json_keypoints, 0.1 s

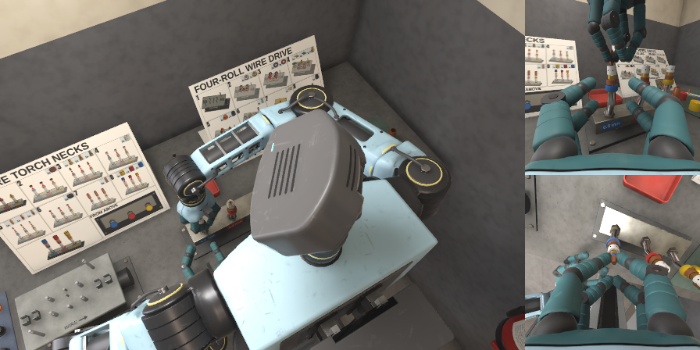R 338 121 182, 0 -1 -100, 34 -94 1, 3, tips 18 -8 132, 19 12 132, -19 6 130, -19 -5 130. L 290 151 120, 90 -38 22, -39 -92 0, 42, tips 19 29 131, 19 -30 132, -19 -29 131, -19 29 131. Base. Camera -88 165 1079, 45 -23 -86, -49 -87 -2
{"right": {"points": [337.2, 121.7, 301.6, 333.6, 132.0, 181.5, 341.7, 110.1, 181.6], "thumb": [18.4, -7.9, 131.6], "index": [18.6, 11.7, 131.6], "middle": [-18.6, 6.2, 130.4], "ring": [-18.6, -4.9, 130.4]}, "left": {"points": [182.3, 197.0, 93.3, 278.1, 122.8, 119.6, 302.3, 180.0, 119.5], "thumb": [18.6, 28.8, 131.1], "index": [18.6, -29.6, 131.5], "middle": [-18.6, -28.6, 131.4], "ring": [-18.6, 28.9, 131.1]}, "base": [0.0, 0.0, 0.000]}

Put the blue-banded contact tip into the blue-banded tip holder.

{"right": {"points": [335.7, 125.9, 301.1, 335.4, 135.5, 181.1, 338.0, 115.7, 181.1], "thumb": [18.5, 2.8, 126.8], "index": [18.6, -6.3, 123.4], "middle": [-18.6, -5.7, 124.4], "ring": [-18.6, 7.7, 123.6]}, "left": {"points": [182.2, 197.1, 93.3, 278.0, 123.0, 119.6, 302.2, 180.0, 119.5], "index": [18.6, -29.2, 131.5], "middle": [-18.6, -28.4, 131.1], "ring": [-18.6, 29.2, 131.1]}, "base": [-0.1, 0.0, 0.000]}
